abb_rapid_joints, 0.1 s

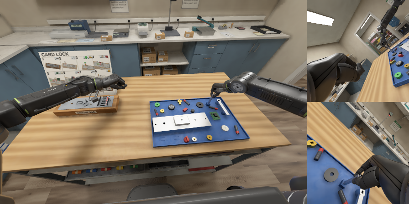R joints 89 74 -101 97 69 -45 32, 555 -402 93, 0 0 -100, 100 0 0, 0, tips 11 33 104, 14 47 105, 5 38 53, -8 34 48, -18 34 43. L joints 82 51 -97 86 -1 31 78, 597 106 171, 29 -62 -73, -24 69 -68, 0, tips 29 -55 85, 17 -35 54, 4 -34 54, -8 -32 49, -19 -32 46. Torso joints 779. Base. Head -5 48. Camera 133 -8 547, 66 -6 -75, -9 -100 0
T_ROB_R: MoveAbsJ [88.8,74.2,-100.6,96.8,69.1,-45.0,32.3], vmax, fine, tool0;
T_ROB_R: g_MoveTo 0.0;
T_ROB_R: Set_thumb [11.5,33.1,103.9];
T_ROB_R: Set_index [14.0,46.5,105.3];
T_ROB_R: Set_middle [5.2,37.7,53.0];
T_ROB_R: Set_ring [-8.0,34.3,47.7];
T_ROB_R: Set_little [-18.1,34.2,43.1];
T_ROB_L: MoveAbsJ [81.9,50.7,-96.7,85.9,-1.5,30.9,77.5], vmax, fine, tool0;
T_ROB_L: g_MoveTo 0.0;
T_ROB_L: Set_thumb [29.4,-54.5,85.5];
T_ROB_L: Set_index [16.8,-34.7,53.6];
T_ROB_L: Set_middle [4.4,-34.0,53.7];
T_ROB_L: Set_ring [-8.2,-31.8,49.2];
T_ROB_L: Set_little [-18.7,-31.7,46.0];
Set_torso [778.9];
Set_base [0.0,0.0,0.0];
Set_head [-4.9,48.0];

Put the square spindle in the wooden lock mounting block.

T_ROB_R: MoveAbsJ [91.2,74.9,-98.8,97.5,71.5,-48.9,30.3], vmax, fine, tool0;
T_ROB_R: Set_thumb [18.5,66.8,83.0];
T_ROB_R: Set_index [21.2,12.6,82.3];
T_ROB_R: Set_middle [5.2,37.7,52.8];
T_ROB_R: Set_ring [-9.0,35.3,46.7];
T_ROB_R: Set_little [-18.1,35.2,43.1];
T_ROB_L: Set_thumb [29.0,-55.2,85.4];
T_ROB_L: Set_index [16.9,-34.7,53.4];
T_ROB_L: Set_middle [4.4,-34.0,53.6];
T_ROB_L: Set_ring [-8.4,-32.0,49.7];
T_ROB_L: Set_little [-18.3,-31.2,45.9];
